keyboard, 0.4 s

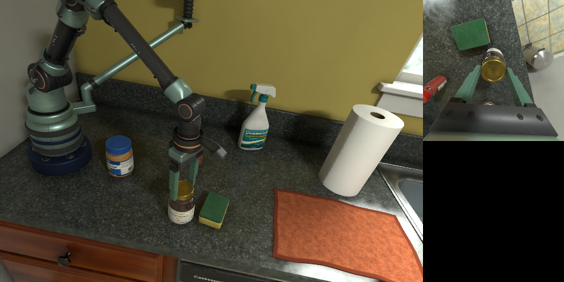R -10 472 453, 0 100 0, -59 0 -81, 58. Camera 583, 8 57 82, 99 -13 0

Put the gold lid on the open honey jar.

> d1 f7 x10
